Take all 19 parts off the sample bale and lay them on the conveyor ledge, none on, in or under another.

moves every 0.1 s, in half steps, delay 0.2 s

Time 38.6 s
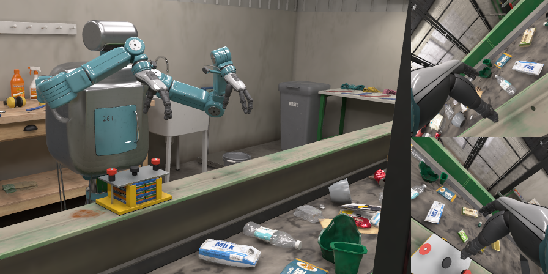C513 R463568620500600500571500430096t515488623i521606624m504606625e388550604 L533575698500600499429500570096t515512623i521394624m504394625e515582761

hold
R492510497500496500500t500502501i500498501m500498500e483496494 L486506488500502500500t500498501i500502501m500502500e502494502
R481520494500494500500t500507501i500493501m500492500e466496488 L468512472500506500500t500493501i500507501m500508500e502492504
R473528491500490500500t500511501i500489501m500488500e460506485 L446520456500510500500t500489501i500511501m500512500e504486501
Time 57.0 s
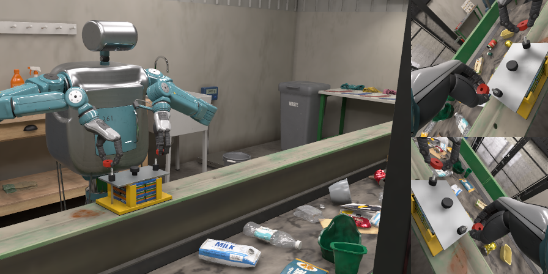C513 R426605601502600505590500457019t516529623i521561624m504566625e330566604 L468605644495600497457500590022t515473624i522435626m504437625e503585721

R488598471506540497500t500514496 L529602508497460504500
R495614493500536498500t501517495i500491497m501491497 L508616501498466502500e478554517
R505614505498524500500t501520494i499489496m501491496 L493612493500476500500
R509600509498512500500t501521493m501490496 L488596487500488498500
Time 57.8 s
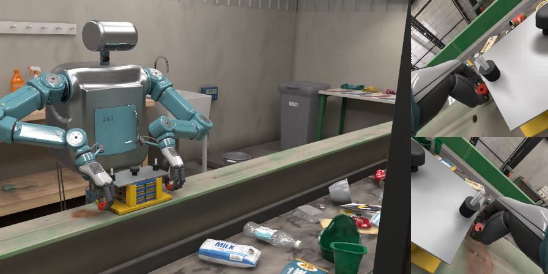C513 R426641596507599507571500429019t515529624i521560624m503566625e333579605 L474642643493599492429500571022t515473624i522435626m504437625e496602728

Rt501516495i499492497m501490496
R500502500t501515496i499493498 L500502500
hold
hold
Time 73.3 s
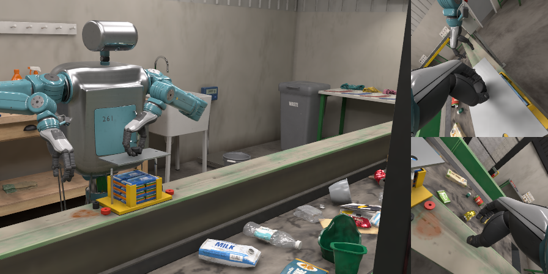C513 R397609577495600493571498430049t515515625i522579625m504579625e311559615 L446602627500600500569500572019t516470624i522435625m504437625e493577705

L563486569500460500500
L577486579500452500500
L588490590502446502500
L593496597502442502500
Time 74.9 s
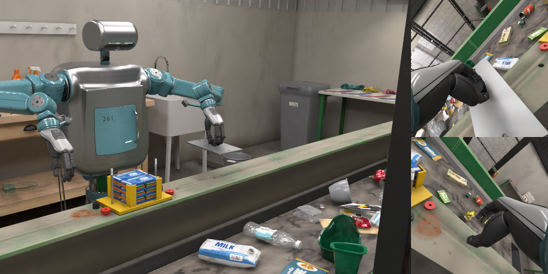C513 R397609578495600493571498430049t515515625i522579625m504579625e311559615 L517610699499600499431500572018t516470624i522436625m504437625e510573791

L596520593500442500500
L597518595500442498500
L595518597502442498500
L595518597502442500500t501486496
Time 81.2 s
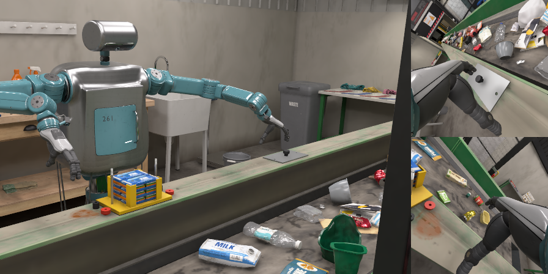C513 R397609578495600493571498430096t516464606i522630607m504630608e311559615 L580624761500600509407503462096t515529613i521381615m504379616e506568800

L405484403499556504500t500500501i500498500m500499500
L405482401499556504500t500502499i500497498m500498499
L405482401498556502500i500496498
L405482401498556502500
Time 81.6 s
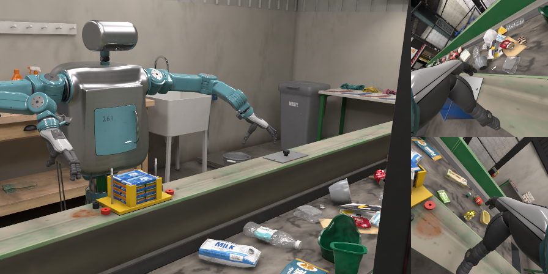C513 R397609578495600493571498430096t516464606i522630607m504630608e311559615 L560620741503600509400503502096t515525616i521381616m504380617e504564804

L405484403498556502500
L405484405498556502500
L405486405500556502500e520522467
L407484403500556502500
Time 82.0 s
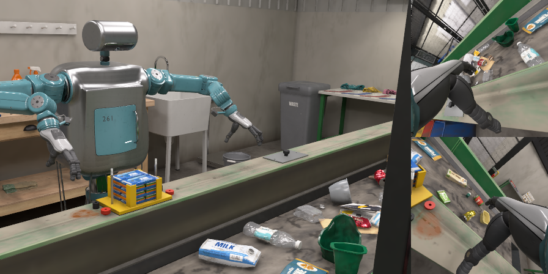C513 R397609578495600493571498430096t516464606i522630607m504630608e311559615 L537616719506600507411502546096t515526615i521380615m504380616e506567801

L409484401498554502500
L407484401498554502500
L405482403500556500500
L405482403500556500500
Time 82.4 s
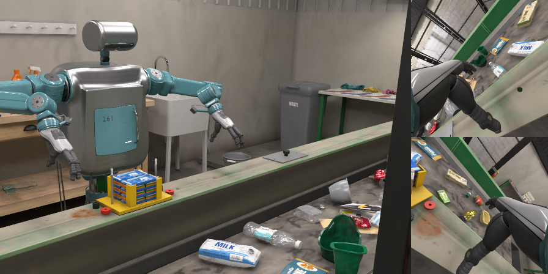C513 R397609578495600493571498430096t515464606i522630607m504630608e311559615 L520613701507600504432502573096t515526615i521380615m504380616e511574789

L405480405498554500500e520522405
L407480405498554502500
L410480407500556502500
L410482407500556500500
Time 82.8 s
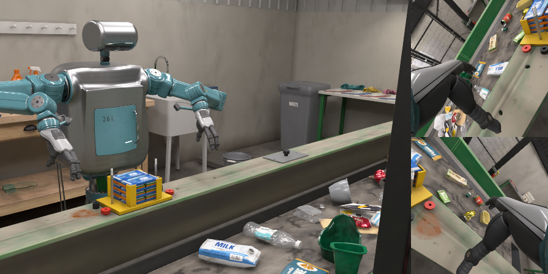C513 R397609578495600493571498430096t515464606i522630607m504630608e311559615 L497609678508600501471502596096t515526615i521380615m504380616e515580768

L409484405498554500500
L407490405498554502500
L409494403498554502500
L411498400498556500500
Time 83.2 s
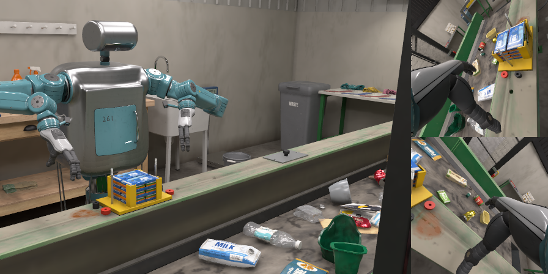C513 R397609578495600493571498430096t515464606i522630607m504630608e311559615 L480606661508600498506501600096t515526615i521380615m504380616e514582744

L413498398498556500500
L413498398498554500500
L413502402500552500500
L418508406498552500500
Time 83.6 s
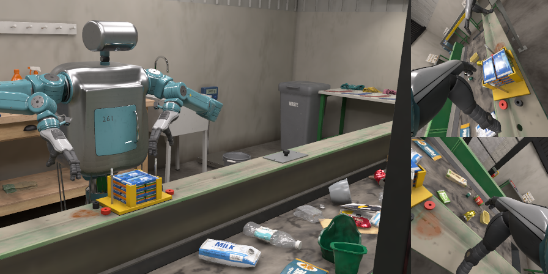C513 R397609578495600493571498430096t515464606i522630607m504630608e311559615 L461605640506600495545501589096t515526615i521380615m504380616e505581721

L436528425498540502500
L461552450498524500500
L487568475498512500500e476524489
L501570490
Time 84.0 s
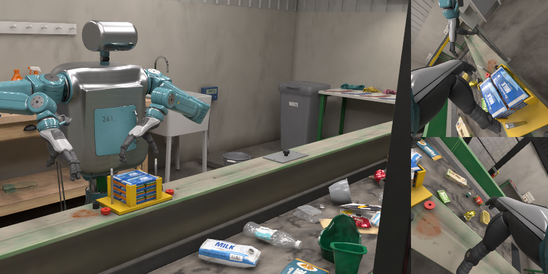C513 R397609577495600493571498430096t515464606i522630607m504630608e311559615 L447611624505600494569501572096t515526615i521380615m504380616e492581705

L505562495
L506550497
L504530498
L502514500
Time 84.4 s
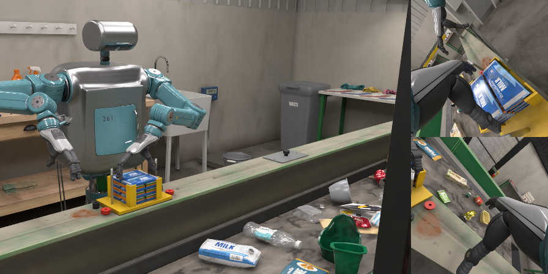C513 R397609577495600493571498430096t515464606i522630607m504630608e311559615 L447625622504600493571502571096t515526615i521380615m504380616e490586706

hold
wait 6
L500502500t500497502i500504503m500503503
L498504500t500495503i500505503m500504503
Li500505504m500505504
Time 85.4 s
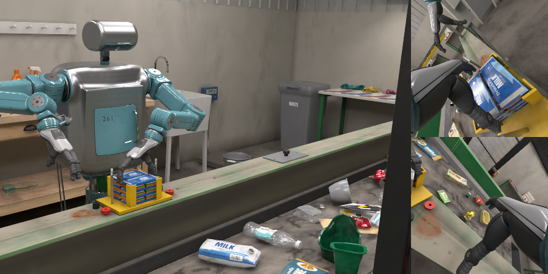C513 R397609578495600493571498430096t515464606i522630607m504630608e311559615 L447626622504600493571502571096t515526615i521380616m504380616e489587707

Li500505503m500505503
Li500505503m500505503
Lt500499501i500503502m500505503
Lt500503498i500501500m500505503
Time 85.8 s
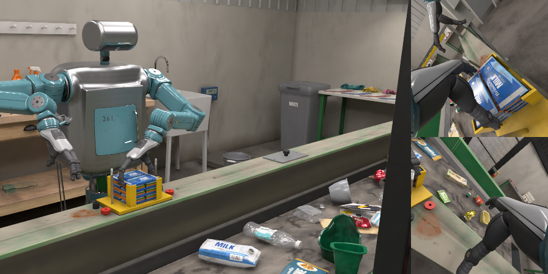C513 R397609578495600493571498430096t515464606i522630607m504630608e311559615 L447626622504600493571502571096t515521618i521386620m504386621e489587707

Lm500505503
Lt500498501i500504502m500500499
Lt500491504i500506503m500499499
Li500506503m500501499
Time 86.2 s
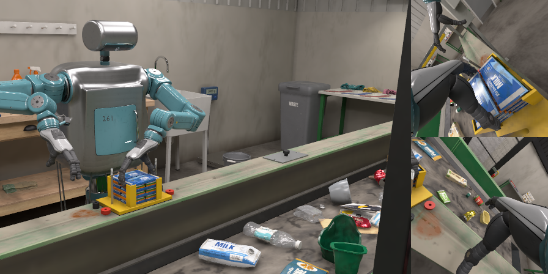C513 R397609578495600493571498430096t515464606i522630607m504630608e311559615 L447626622504600493571502571096t515524616i521388620m504390624e489587707

Lt500494502i500506502m500504501
Li500507502
L500496500
L500488500
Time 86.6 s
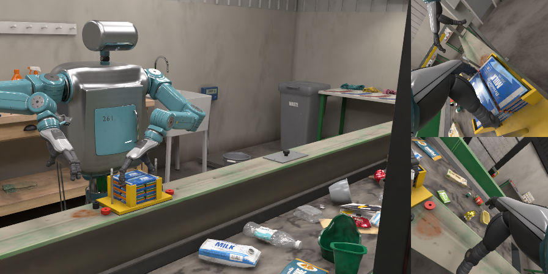C513 R397609578495600493571498430096t515464606i522630607m504630608e311559615 L447626622504600493571502571096t515520619i521389621m504389623e489587707

L502476500
L500462500
L500444502
L502426504500498500500t499498501m500504501
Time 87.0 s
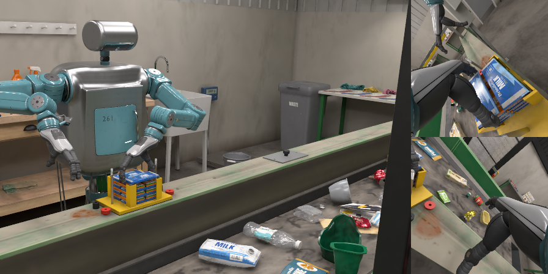C513 R397609578495600493571498430096t515464606i522630607m504630608e311559615 L447621622504600493571502571096t515520619i521389621m504390623e490585706

L519426522500492500500
L543442553502484500500
L565468581502476500500e568494574
L577488595500470500500e573504598
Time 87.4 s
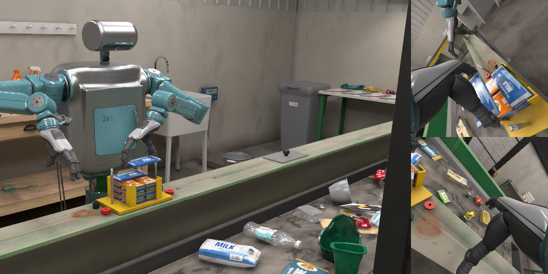C513 R397609577495600493571498430096t515464606i522630607m504630608e311559615 L451607627505600493566502575096t515521619i521390621m504390623e496580709

L581504601500468502500
L583508600502468502500
L585512598502466500500
L587514598502466500500
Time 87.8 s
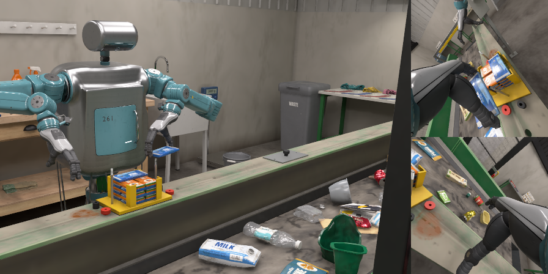C513 R397609578495600493571498430096t515464606i522630607m504630608e311559615 L468606648506600494548503588096t515521619i521390621m504390623e510581731

L589520598502468500500
L591526595502468500500
L590530593502468500500
L586530592502468500500
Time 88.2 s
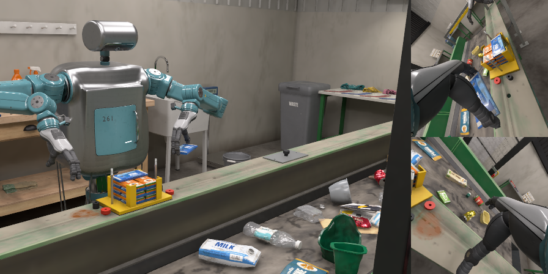C513 R397609578495600493571498430096t515464606i522630607m504630608e311559615 L487610668507600496526502597096t515521619i521390621m504390623e515582757

L584528590500468500500
L586528592500468500500
L588530592502468500500
L588530592502468500500
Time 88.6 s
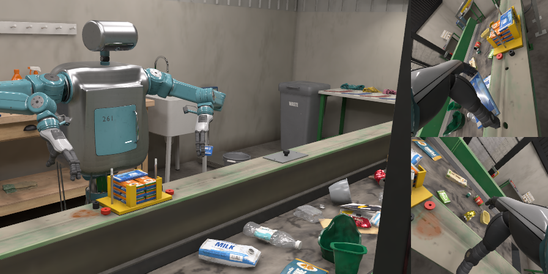C513 R397609578495600493571498430096t515464606i522630607m504630608e311559615 L506616687508600497502502600096t515521619i521390621m504390623e512578783

L588528590502468500500
L590528587500466500500
L590528587500466500500
L590528589502468500500
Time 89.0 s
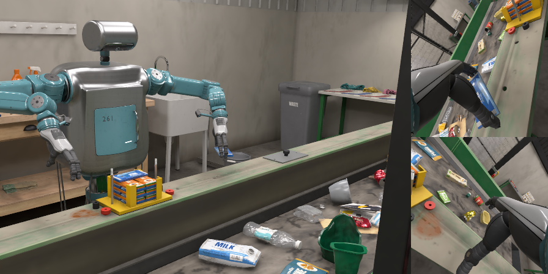C513 R397609578495600493571498430096t515464606i522630607m504630608e311559615 L527623708508600500475502597096t515521619i521390621m504390623e506569801

L588528590502468498500
L588530588500468498500
L588530590500468500500
L590530591500468500500
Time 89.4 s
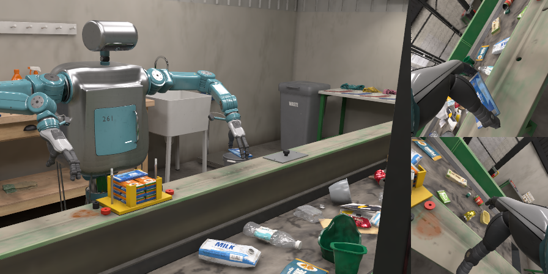C513 R397609578495600493571498430096t515464606i522630607m504630608e311559615 L543628725508600502456502590096t515521619i521390621m504390623e501560808

L592530591502468498500
L590532589502468498500
L579534583500472500500
L565536568500480500500
